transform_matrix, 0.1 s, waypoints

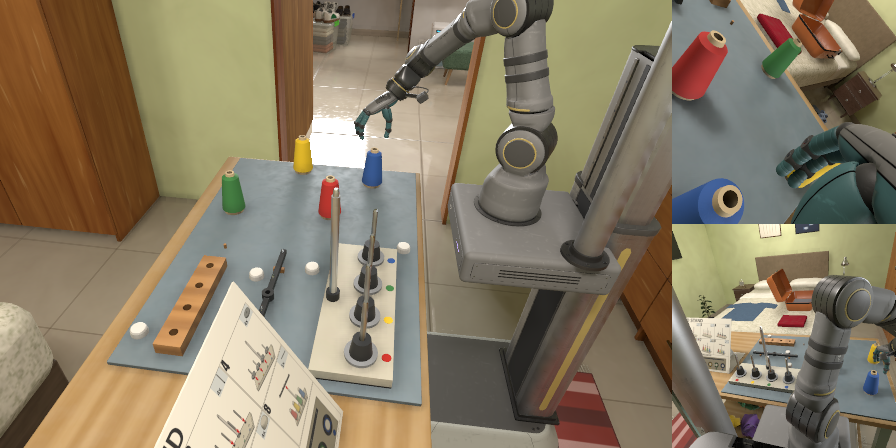R 380 -224 153, 1 0 -100, 96 27 1, 55, tips 13 6 105, 17 73 106, 3 74 105. Base. Camera 373 889 662, 7 -80 -59, -99 -11 3
matrix: -0.268 0.963 0.011 0.380 0.963 0.268 0.001 -0.224 -0.002 0.011 -1.000 0.153; gripper: 0.055; thumb: 0.013 0.006 0.105; index: 0.017 0.073 0.106; middle: 0.003 0.074 0.105
base: 0.000 0.000 0.000

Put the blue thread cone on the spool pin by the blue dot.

matrix: -0.269 0.963 0.011 0.375 0.963 0.269 0.001 -0.207 -0.002 0.011 -1.000 0.128; thumb: 0.013 0.005 0.105; index: 0.017 0.074 0.106
base: 0.000 -0.001 0.000
